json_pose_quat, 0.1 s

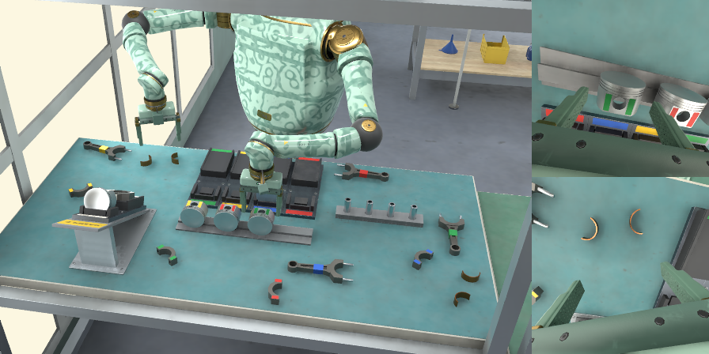R 439 -198 130, -1 0 -100, -80 60 1, 110. L 472 253 85, 0 0 -100, 49 -87 0, 88. Base. Camera 1541 1127 1152, -64 -51 -57, -63 78 1
{"right": {"position": [0.439, -0.198, 0.130], "rotation": [0.003, 0.447, -0.894, -0.003], "gripper": 0.110}, "left": {"position": [0.472, 0.253, 0.085], "rotation": [0.002, 0.967, 0.255, -0.001], "gripper": 0.088}, "base": [0.000, 0.000, 0.000]}

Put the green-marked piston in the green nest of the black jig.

{"left": {"position": [0.473, 0.253, 0.062], "rotation": [0.002, 0.967, 0.256, 0.000]}}
